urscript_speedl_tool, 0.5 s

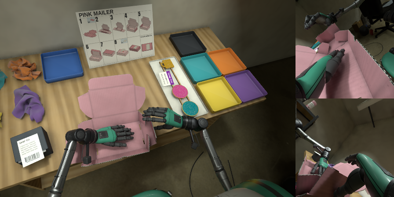R 112 741 332, -83 55 7, -55 -84 4, 96, tips 15 -8 124, 21 106 124, 4 106 125, -13 107 122, -28 103 103. L -54 881 273, 18 98 1, -92 17 -35, 29, tips 55 -104 74, 27 -143 97, 4 -153 102, -18 -145 97, -40 -122 86. Base. Camera 1654, 11 84 53, 99 -13 0

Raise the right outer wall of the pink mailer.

speedl(in_tool([-0.003, 0.085, -0.057, 0.41, 0.06, -0.05]), a=5) # right
rq_move(0) # right
set_thumb([0.000, -0.003, -0.001]) # right
set_index([0.000, 0.000, 0.000]) # right
set_middle([0.000, 0.000, 0.000]) # right
set_ring([0.000, 0.000, 0.000]) # right
set_little([0.000, 0.000, 0.000]) # right
speedl(in_tool([0.001, 0.009, -0.152, -0.06, -0.06, -0.13]), a=5) # left
rq_move(202) # left
set_thumb([0.000, 0.000, 0.000]) # left
set_index([0.000, 0.000, 0.000]) # left
set_middle([0.004, -0.009, -0.006]) # left
set_ring([0.000, 0.000, 0.000]) # left
set_little([0.000, 0.000, 0.000]) # left
set_base([0.000, 0.000, 0.000])
